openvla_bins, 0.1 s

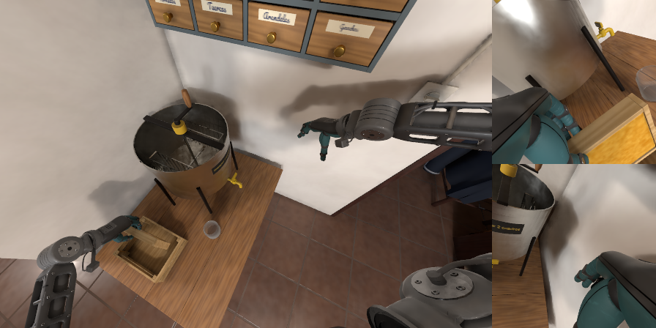R 231 -65 576, 0 54 84, -47 -75 48, 96, tips 15 -12 123, 21 106 124, 4 106 125, -13 107 122. L -458 278 670, -1 53 85, -43 76 -49, 22, tips 17 -29 124, 22 -66 125, 4 -66 125, -13 -65 121. Camera 1476, 0 -54 -84

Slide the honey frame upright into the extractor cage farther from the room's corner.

128 128 128 128 128 128 255 128 128 128 128 128 128 128 128 128 128 128 128 130 115 115 128 128 128 19 128 128 128 128 128 128 128 128 128 128 128 128
